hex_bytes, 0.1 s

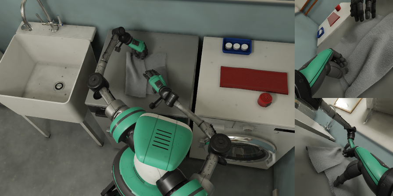R -114 1318 814, -31 81 50, -43 -59 68, 96, tips 16 -12 123, 21 106 124, 4 106 125, -13 107 122, -28 104 102. L -176 1346 1022, 1 100 1, -97 1 22, 7, tips 15 -36 124, 22 -58 125, 4 -58 125, -12 -58 122, -28 -61 109. Camera 1366, -9 87 48, 100 10 0

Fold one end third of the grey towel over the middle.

8008008008008008000007FE7F17FF8008008008008008008008008008008008007E28077FF800800800EA6800800800800800800800800800800800800800800800
